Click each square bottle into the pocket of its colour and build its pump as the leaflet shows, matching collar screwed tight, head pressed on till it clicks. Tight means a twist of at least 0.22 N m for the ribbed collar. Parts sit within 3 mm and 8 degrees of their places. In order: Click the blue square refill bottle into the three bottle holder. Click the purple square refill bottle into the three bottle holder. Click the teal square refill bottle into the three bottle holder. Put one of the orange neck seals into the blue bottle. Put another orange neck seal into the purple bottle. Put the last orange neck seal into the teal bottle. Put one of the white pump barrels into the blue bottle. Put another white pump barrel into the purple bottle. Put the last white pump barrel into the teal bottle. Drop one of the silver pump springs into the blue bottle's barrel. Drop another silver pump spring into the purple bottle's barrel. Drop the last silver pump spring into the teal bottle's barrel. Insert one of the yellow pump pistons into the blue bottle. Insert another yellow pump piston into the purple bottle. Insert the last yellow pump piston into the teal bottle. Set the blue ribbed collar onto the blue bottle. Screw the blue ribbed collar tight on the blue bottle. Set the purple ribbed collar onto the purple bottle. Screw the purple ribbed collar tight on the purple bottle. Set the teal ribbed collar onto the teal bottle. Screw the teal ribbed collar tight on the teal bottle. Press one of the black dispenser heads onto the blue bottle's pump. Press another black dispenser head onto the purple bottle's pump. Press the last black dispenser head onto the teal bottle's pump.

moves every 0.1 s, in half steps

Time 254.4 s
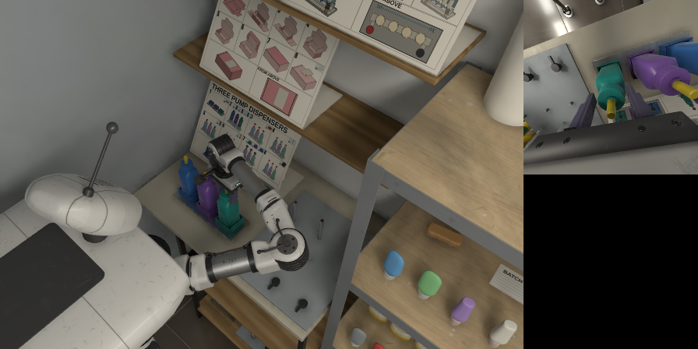C551 R468816484500600499424500564054e513766406

R502500499502394499500e504534507
R502500499500394500500e504524503
R501500502499392498500e501494497
R500500500499392498500
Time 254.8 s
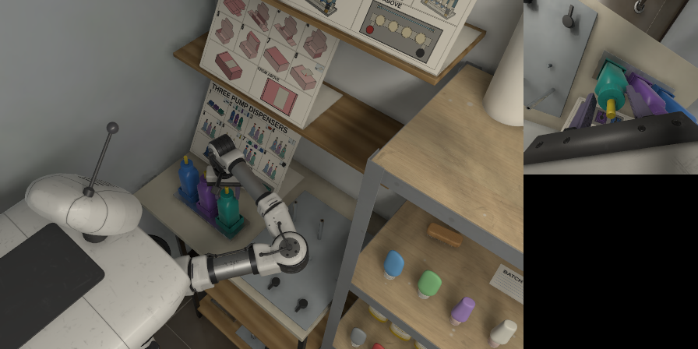C551 R468816484500600500400500491054e514770407

R500500500500394500500
R501500502500394500500e501502497
R501500502500392500500e498486496
R500500500500392500500
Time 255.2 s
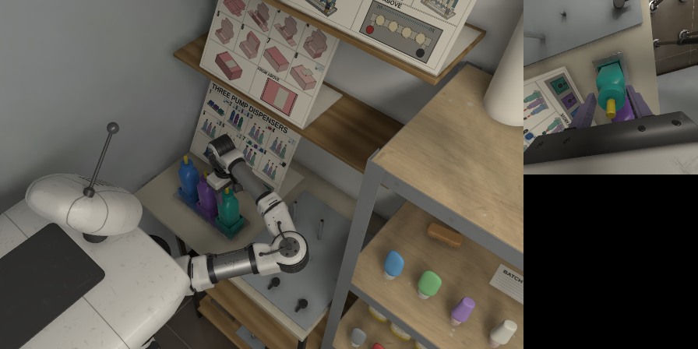C551 R468816484500600500435500424054e514770407

R500500500500392500500
R500502500500392500500e498496501
R500500500500394500500
R500498500500394500500e499502503
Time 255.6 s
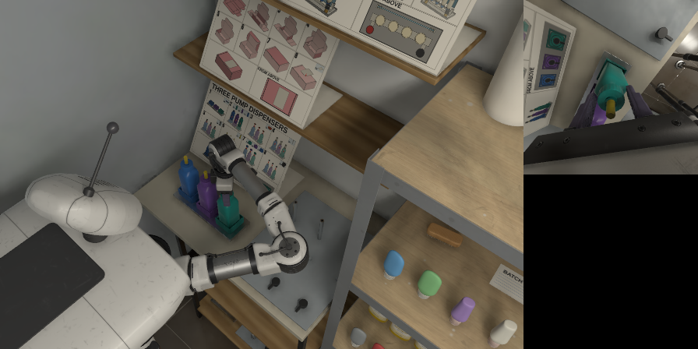C551 R468816484500600500499500400054e514771407

R501500502500392500500e499498503
R501502502499392498500e498486501
R498500501499394498500
R497500499500400500493
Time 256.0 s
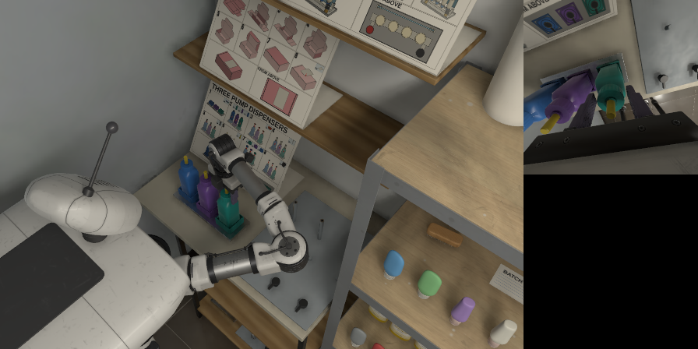C551 R468816484500600500576500435054e514770407

R500500500500436500500
R500500500500476500500
R500500500500496500504
R500500500498500501493
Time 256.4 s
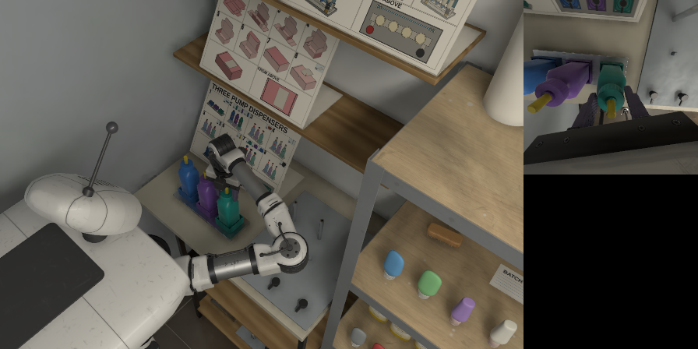C551 R468816484500600500592500460047e514773408

hold
R500500500500500500500
R500500500500500500504
hold
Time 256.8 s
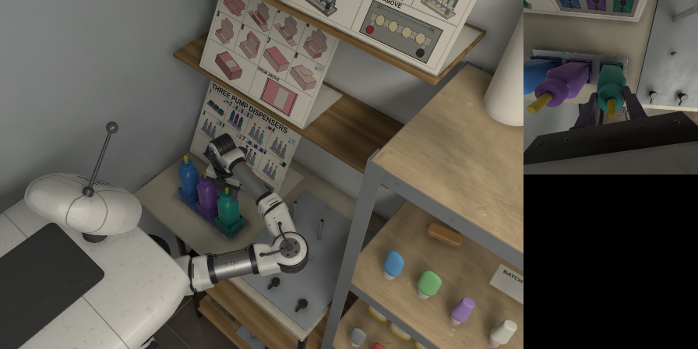C551 R468816484500600499592500460042e514773408

R500500500500500500493
hold
hold
R500500500500500500504
hold
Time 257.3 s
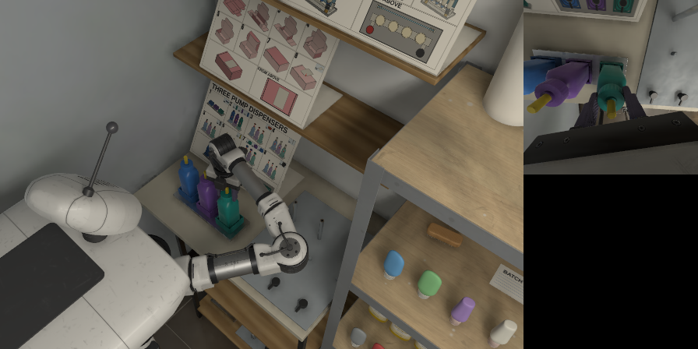C551 R468816484500600499592500460042e514773408

R500500500500508500500
R500500500500544500500
R500502500500582500500
R500502500500602500500
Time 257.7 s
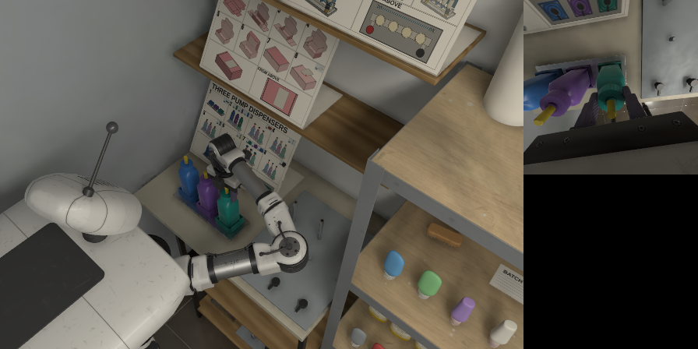C551 R468816484500600499575500434042e514770407

R500500500500606500500
R500500500500608500500
R500502500502608499500
R500500500502606499500
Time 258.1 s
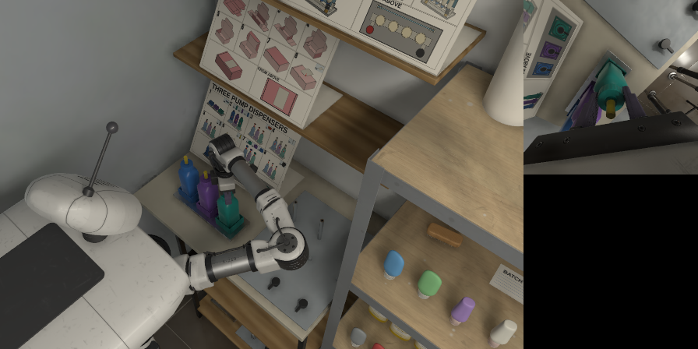C551 R468816484500600499507499400042e513764406

R500500500502606499500
R500502500502608499500
R500500500502608499500
R500500500502606499500
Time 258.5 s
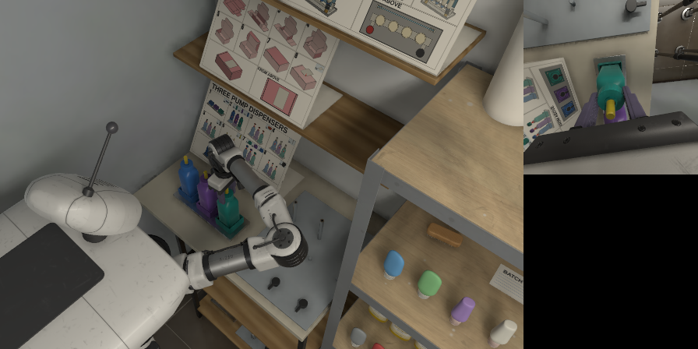C551 R468816484500600499434500424042e511757405

R500502500502606499500e496484496
R500500500502608499500e499500498
R500500500502608499500
R500500500500606500500e500500500
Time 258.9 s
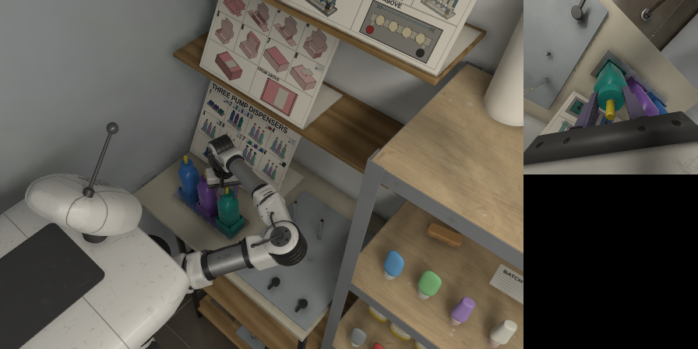C551 R468817484500600500400500493042e510754404

R500500500500606500500e501502502
R500502500500608500500e502506504
R500502500500608500500e501504502
R500500500499606498500
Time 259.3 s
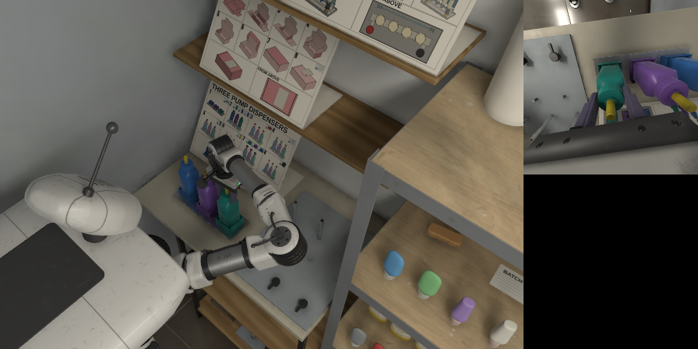C551 R468817484500600500424500565042e511755404

R500500500499606498500e500502504
R500500500500608500500e502506504
R500500500500608500500e498494501
R501500502500608500504e499500503
